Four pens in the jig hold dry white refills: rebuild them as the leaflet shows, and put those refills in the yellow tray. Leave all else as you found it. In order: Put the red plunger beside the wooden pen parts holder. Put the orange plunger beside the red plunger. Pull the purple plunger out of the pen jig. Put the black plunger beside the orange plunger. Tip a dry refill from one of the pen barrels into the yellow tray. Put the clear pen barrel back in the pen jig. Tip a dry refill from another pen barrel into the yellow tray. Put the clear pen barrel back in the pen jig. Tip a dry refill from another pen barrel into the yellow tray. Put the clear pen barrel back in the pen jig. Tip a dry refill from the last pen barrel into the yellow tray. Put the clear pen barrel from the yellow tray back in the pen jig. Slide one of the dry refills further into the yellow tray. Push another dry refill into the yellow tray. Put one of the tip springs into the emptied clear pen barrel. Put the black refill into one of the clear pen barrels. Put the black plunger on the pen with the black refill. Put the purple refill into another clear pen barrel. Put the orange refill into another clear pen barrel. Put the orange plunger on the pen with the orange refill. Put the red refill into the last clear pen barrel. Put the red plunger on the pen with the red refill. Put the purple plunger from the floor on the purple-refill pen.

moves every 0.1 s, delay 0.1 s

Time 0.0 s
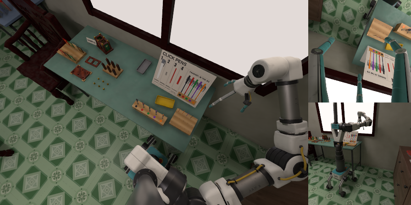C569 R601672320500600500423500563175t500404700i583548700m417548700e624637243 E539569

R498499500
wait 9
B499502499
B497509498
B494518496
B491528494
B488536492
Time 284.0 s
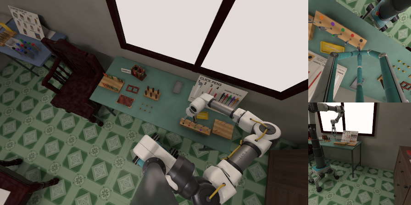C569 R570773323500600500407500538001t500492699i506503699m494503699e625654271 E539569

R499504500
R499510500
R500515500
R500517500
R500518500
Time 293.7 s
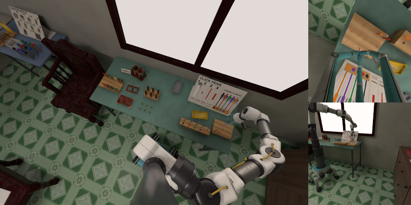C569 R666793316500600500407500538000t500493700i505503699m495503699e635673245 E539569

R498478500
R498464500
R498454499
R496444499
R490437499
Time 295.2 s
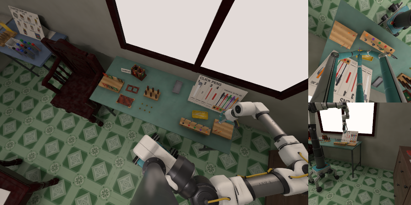C569 R626752310501600500407501538000t500493700i505503699m495503699e641642231 E539569

R449499493
R462499494e498495507
R478500496e499499504
R489501498
hold
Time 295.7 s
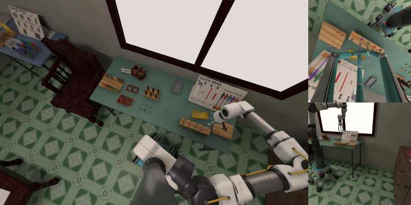C569 R609752308501600500407501538000t500493700i505503699m495503699e640639235 E539569

hold
hold
hold
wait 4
R499506499
R500512499t500504498i497497499
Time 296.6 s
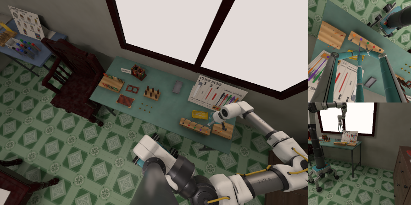C569 R609753308500600500407500538000t500493700i505503699m495503699e640640235 E539569

R500516499
R500516500
R499516500
R498518500
R498520500
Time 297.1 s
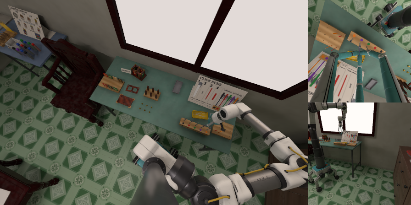C569 R609759307500600499407500538000t500493699i505503700m495503699e640644236 E539569

R498523500
R497527501
R497529501501500500500
R497533501
R498534500e499528503
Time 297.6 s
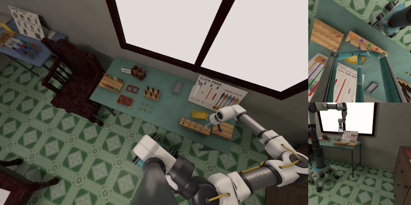C569 R609769308500600500407500538000t500493699i505503700m495503699e640649240 E539569

R498531500e499526502
R498527500t500502500i497498499m503497499
R498517500t500501500i499499500m501499500
R498509500t500499500i501500500m500500499
Rt500499500m499500500
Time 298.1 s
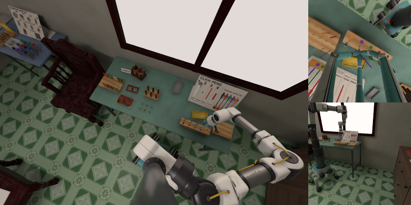C569 R609781308500600500407500538001t500493699i506504700m494504700e639658242 E539569

Rt500497500i501500499m499500499
Rt500496501i501501500m498501500
Rt500493501i505503499m496503499
Rt500491502i504503500m496502500
Rt500490502i503502500
